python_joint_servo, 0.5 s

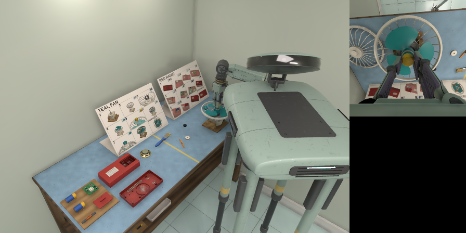R joints 45 101 -72 113 -72 101 -151, 640 101 175, 0 0 -100, -68 73 0, 28. Torso joints 620. Base. Camera -704 413 1043, 81 -2 -58, -3 -100 0
arm.servo_j([0.777, 1.764, -1.261, 1.971, -1.263, 1.770, -2.634])
arm.gripper.move(0.028)
torso.move(0.620)
base.move(0.000, 0.000, 0.000)

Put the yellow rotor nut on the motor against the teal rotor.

arm.servo_j([0.770, 1.752, -1.274, 1.973, -1.280, 1.763, -2.664])
arm.gripper.move(0.020)
